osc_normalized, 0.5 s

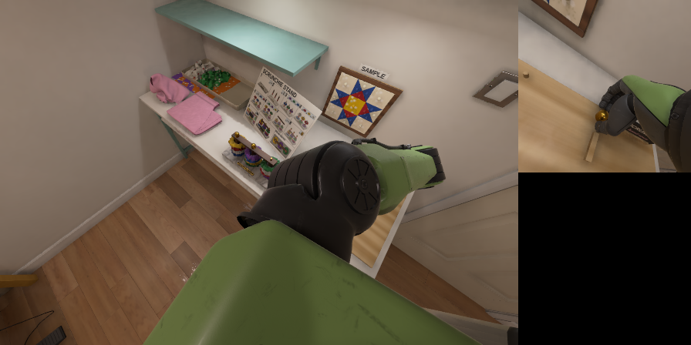R -182 -713 783, 0 0 -100, -20 -98 0, 29, tips 15 25 124, 24 68 125, 6 69 125, -10 40 66. Base. Head -58 60. Camera 85 -57 1525, 26 -42 -87, -85 -53 0

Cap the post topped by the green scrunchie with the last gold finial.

[0.000, 0.000, 0.000, 0.000, 0.000, 0.000, 0.60, -0.001, 0.027, 0.000, 0.005, -0.023, 0.000, 0.001, -0.029, 0.005, 0.000, 0.000, 0.000, 0.000, 0.000, 0.000, 0.000, 0.000]
